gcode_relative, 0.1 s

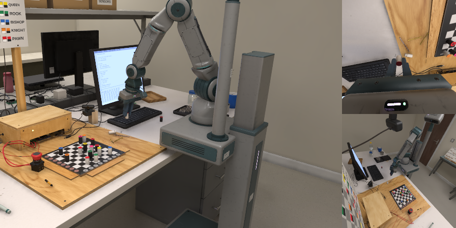R 404 169 117, 25 -2 -97, 11 99 0, 15. Base. Camera -580 1248 622, 53 -78 -33, -82 -57 6

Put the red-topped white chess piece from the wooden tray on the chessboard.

G91 G1 X-7.2 Y25.2 Z-0.7 A0.2 B0.3 C-0.1 S0.4
